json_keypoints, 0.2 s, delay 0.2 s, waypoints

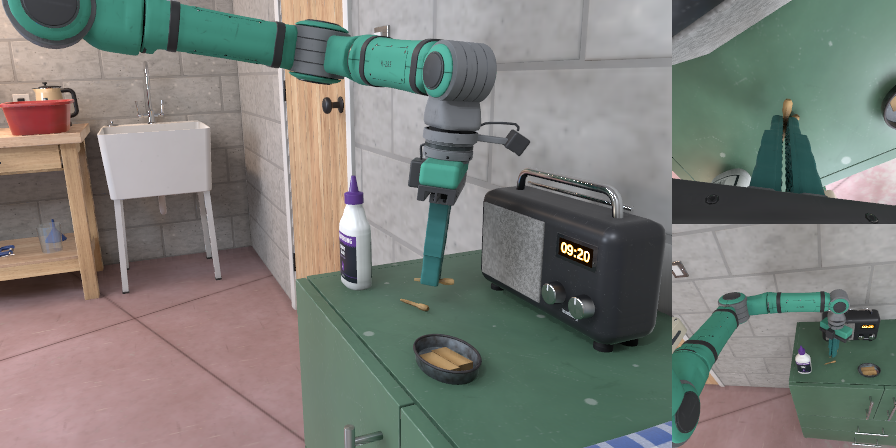R 525 -349 850, -9 7 -99, -61 -79 0, 5. Camera 163 -1009 1129, 31 91 -26, 94 -33 -3
{"arm": {"points": [536.2, -357.3, 969.2, 532.4, -339.1, 850.0, 517.4, -358.6, 850.1]}}

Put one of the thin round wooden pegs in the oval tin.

{"arm": {"points": [523.6, -410.0, 974.9, 521.6, -389.0, 856.3, 505.0, -401.0, 856.2]}}
